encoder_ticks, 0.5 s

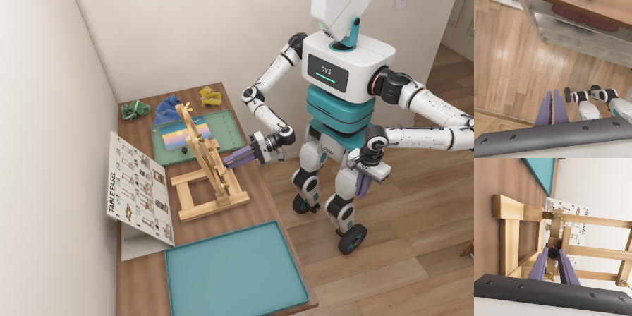R joints 57 8 -85 92 -19 -100 3, 611 -52 130, 92 -31 -22, 20 -11 97, 26. L joints 85 86 -83 127 91 -92 45, 331 366 109, 0 0 -100, 5 -100 0, 6. Torso joints 385. Base. Camera 1069 767 1042, -38 -62 -69, -80 59 -9
2699,2144,1086,3094,1826,910,2085,26,3018,3024,1100,3495,3082,1003,2555,6,385,0,0,2048

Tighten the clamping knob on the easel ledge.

2599,2124,1198,3094,1711,948,2477,25,3019,3025,1100,3496,3083,1003,2555,8,385,0,0,2048
